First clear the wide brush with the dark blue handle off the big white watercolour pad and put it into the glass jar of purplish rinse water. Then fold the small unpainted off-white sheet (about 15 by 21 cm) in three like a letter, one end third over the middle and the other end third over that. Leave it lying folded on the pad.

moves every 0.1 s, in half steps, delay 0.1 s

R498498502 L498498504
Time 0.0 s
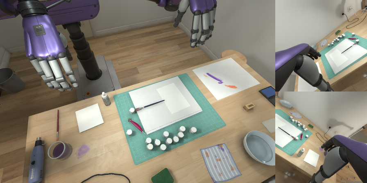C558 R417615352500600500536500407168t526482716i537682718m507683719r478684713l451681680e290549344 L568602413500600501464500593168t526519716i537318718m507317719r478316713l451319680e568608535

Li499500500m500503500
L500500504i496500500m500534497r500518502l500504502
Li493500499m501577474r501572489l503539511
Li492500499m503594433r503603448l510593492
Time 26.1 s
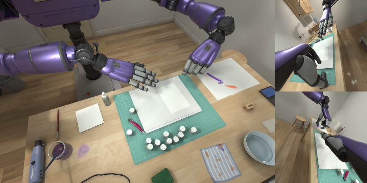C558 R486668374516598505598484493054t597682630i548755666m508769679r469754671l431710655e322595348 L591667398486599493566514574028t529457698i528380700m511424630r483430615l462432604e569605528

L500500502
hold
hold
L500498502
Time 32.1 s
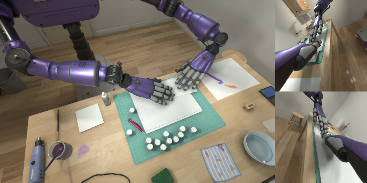C558 R519697365518598505598482493054t597682630i548755666m508768679r469754671l431710655e352614368 L603696408485599492567516572051t597318630i547249670m507232678r469247671l431286649e566614526

R496474502 L504508504496498494500
R500468506494500504500m499497503e518480506 L510514504488498492500
R506468516486496504500m500502497e524472508 L518520504480500490500
R508478524478494504500m500504495 L530520507482500490500
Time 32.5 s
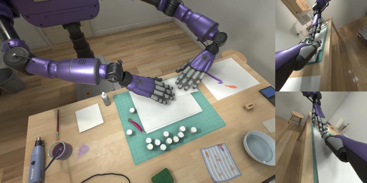C558 R519693365517599503598483492052t597682630i548755666m507764683r469754671l431710655e353611368 L605698408488598486567518572051t597318630i547249670m508231678r469247671l431286649e566615529

R510488524472492503500 L538514513488498494500
R510502524474492504500 L540508517496498496500
R512514522480494504500e529514529 L542504517
R510520518486494502500e523530528 L538504517
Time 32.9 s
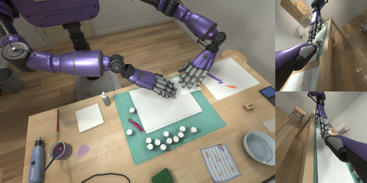C558 R521690368515598486599484500054t597682630i548755666m507768679r469754671l431710655e357605369 L613700409492596475568524569051t598318630i547249670m507233679r469247671l431286649e566617532

R508522512e518538526 L530506513m500502502
R504518504e514534522 L518508508
R502514504e510522516 L510506506m500501501
R504504504e512514514 L502502504
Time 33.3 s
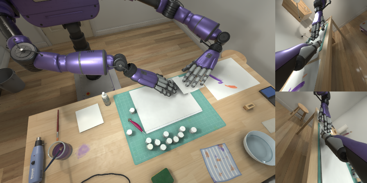C558 R523695370514597480599486503054t597682630i548755666m507768679r469754671l431710655e360610373 L620701412491596475568524569050t598318630i547249670m507233680r469247671l431286649e565617525

R506498508 L498502504
R514496510 Lm500501501
R522498512
R528500514 Lm501500501
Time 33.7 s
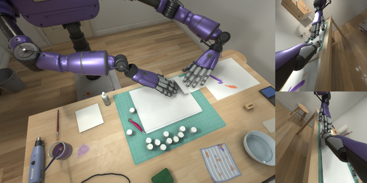C558 R525696371515597481599486503054t597682630i548755666m507768679r469754671l431710655e362611375 L621701412492597476568523570051t598318630i547249669m507232679r469247671l431286649e565617525

R532498517
R526496514
R516496512
R508498506
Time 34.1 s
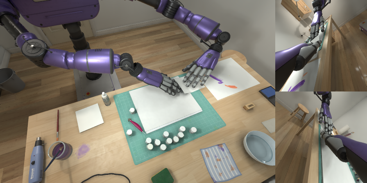C558 R532696374514597481599487503054t597682630i548755666m507768679r469754671l431710655e369610381 L621702412492597475568523570052t598318630i547249669m508231679r469247671l431286649e565617525

hold
Li501500501
hold
Li501501501m501502501
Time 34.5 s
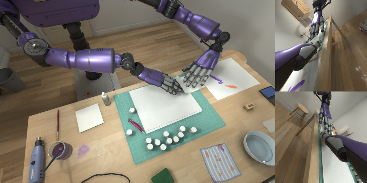C558 R534696374515597480599486503054t597682630i548755666m507768679r469754671l431710655e370610382 L621702412492597476568523570052t598318630i547248669m508231679r469247671l431286649e565617525

L496500502
R496498502 L496496502
R492498500 L492492500
R486498500 L486488498
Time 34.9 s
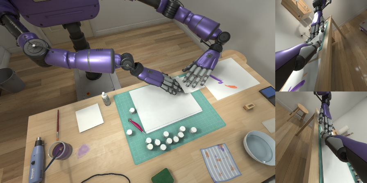C558 R533696374515597480599485503054t597682630i548755666m507768679r469754671l431710655e369611382 L621701412492597476568523570051t598318630i547249670m508232678r469247671l431286649e565617525

R478498496 L478490496
R470498493 L472498493
R460498487e476504478 L460506489i499500500e498508490
R450498485 L450508485m500501501
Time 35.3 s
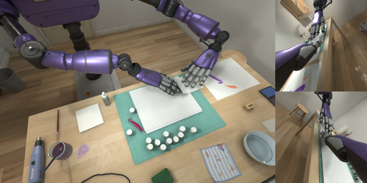C558 R529696373516597480599485503054t597682630i548755666m507768679r469754671l431710655e365611378 L617700411493597477568522570051t598318630i547249670m508232678r469247671l431286649e566616529

R444498481 L444504483
R442498481502500504500 L442502483m501502503
R442498479 L442504481
R442496479e462498473 L444504483
